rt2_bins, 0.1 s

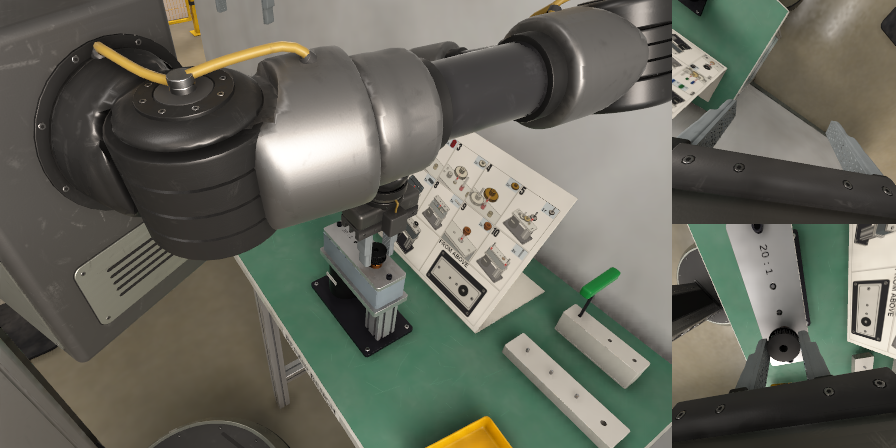R 375 -242 1011, 0 0 -100, 92 -40 0, 35. L 582 188 1256, 0 0 -100, 0 100 0, 110. Base. Camera -92 -473 1554, 61 41 -68, 55 -83 0

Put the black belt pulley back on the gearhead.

0 128 128 127 128 128 128 196 128 128 128 128 128 128 0 128 128 128
